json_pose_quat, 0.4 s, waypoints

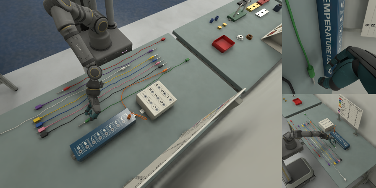R 491 -321 46, -1 -70 -72, 100 -2 0, 12, tips 12 22 104, 13 57 105, 5 36 62. Base. Camera 802 -329 747, -33 37 -87, 62 78 10
{"arm": {"position": [0.491, -0.321, 0.046], "rotation": [0.264, 0.662, 0.649, -0.266], "gripper": 0.012, "thumb": [0.012, 0.022, 0.104], "index": [0.013, 0.057, 0.105], "middle": [0.005, 0.036, 0.062]}, "base": [0.000, 0.000, 0.000]}

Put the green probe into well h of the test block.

{"arm": {"position": [0.491, -0.330, 0.006], "rotation": [0.272, 0.652, 0.654, -0.272], "gripper": 0.013, "thumb": [0.013, 0.021, 0.104]}}
